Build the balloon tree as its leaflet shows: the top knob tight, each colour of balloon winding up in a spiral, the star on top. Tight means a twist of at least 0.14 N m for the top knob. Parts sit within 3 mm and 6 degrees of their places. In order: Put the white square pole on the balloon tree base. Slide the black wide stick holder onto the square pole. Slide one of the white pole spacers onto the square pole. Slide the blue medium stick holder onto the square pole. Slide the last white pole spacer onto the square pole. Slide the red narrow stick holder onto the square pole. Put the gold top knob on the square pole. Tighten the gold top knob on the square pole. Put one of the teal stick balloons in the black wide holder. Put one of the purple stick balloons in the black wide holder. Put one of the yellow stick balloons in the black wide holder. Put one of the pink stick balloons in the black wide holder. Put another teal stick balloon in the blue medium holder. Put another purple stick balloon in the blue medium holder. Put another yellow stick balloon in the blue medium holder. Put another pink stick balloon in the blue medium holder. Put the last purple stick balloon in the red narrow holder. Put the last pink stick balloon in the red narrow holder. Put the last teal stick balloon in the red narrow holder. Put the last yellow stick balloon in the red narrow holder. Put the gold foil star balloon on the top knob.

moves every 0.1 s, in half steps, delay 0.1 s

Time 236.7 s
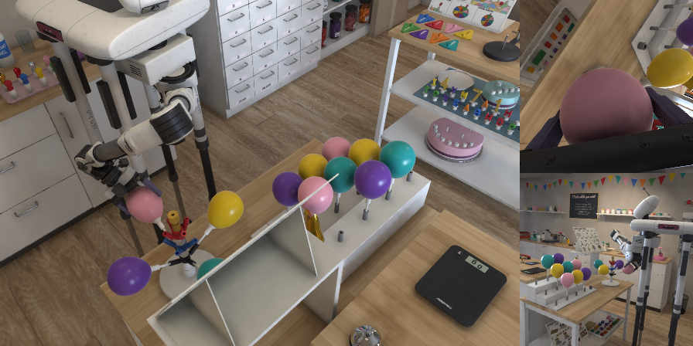C544 R401762484566572478575438523106e437673476

R511512488
hold
hold
R501502498
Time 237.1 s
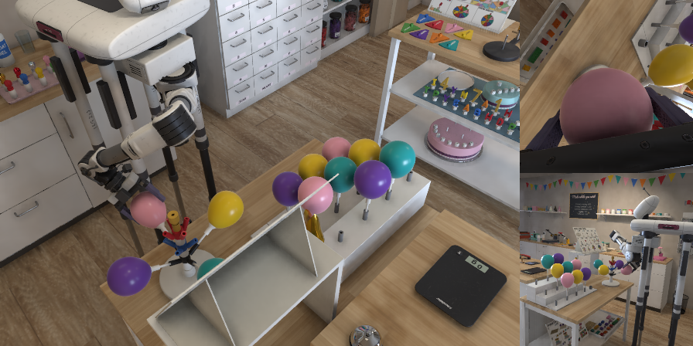C544 R403765481567571478575438524106e438674476

R501502498500500500514
hold
R501500496
R496490485
R486474478
R471458485
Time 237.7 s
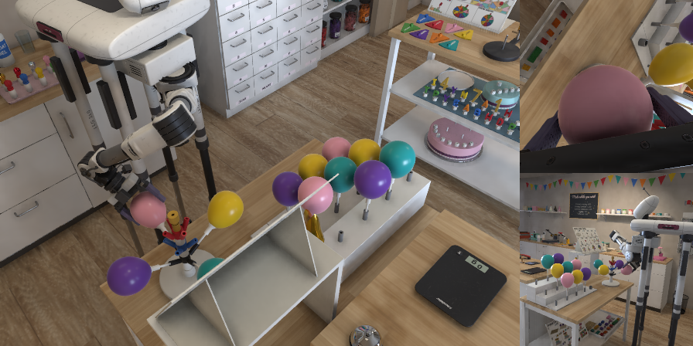C544 R403764480567571478575438524110e439674476

R459450496
R453444505
R457438507500502500500
R479430505502504501500
